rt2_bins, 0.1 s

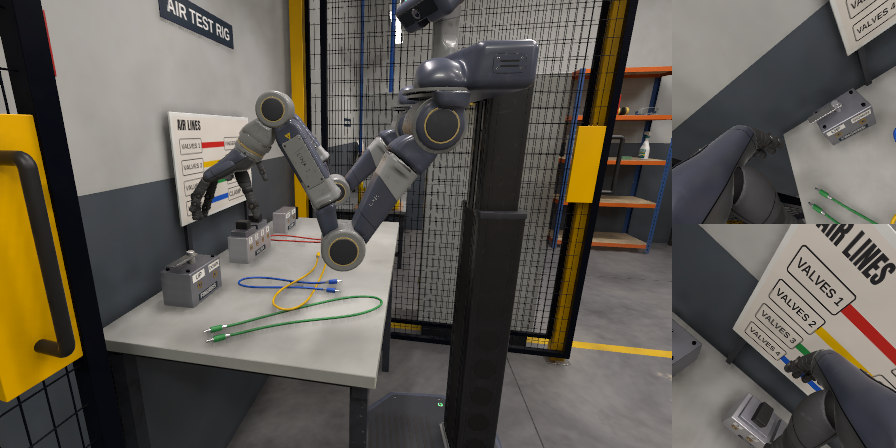R 589 -142 289, 0 0 -100, 100 0 0, 96, tips 15 -12 123, 21 106 124, 4 106 125, -13 107 122, -28 104 102. L 499 237 262, 0 0 -100, -100 0 0, 96, tips 15 12 123, 21 -106 124, 4 -106 125, -13 -107 122, -28 -104 102. Base. Camera 210 941 430, 9 -96 -26, -100 -9 0

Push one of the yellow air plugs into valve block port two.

0 128 128 128 128 128 128 0 128 128 128 128 128 128 128 126 128 128 128 128 128 128 128 128 128 128 128 128 128 0 128 128 128 128 128 128 128 128 128 128 128 128 128 128 128 128 128 128
